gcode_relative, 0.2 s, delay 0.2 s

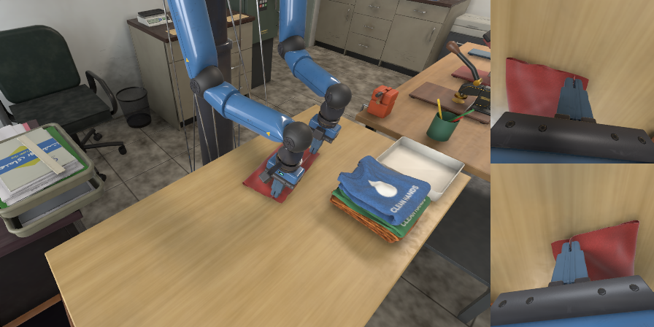R 432 -175 24, -17 -3 -98, -96 -21 17, 2. L 377 76 23, -17 -3 -99, 96 21 -17, 2. Base. Camera 801 -631 650, -56 50 -66, 66 75 0

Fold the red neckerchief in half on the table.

T1 G91 G1 X5.2 Y0.7 Z-0.2 A0.4 B-1.1 C0.0 S21.0
T2 G91 G1 X5.5 Y0.4 Z0.3 A0.1 B-0.8 C0.0 S20.9
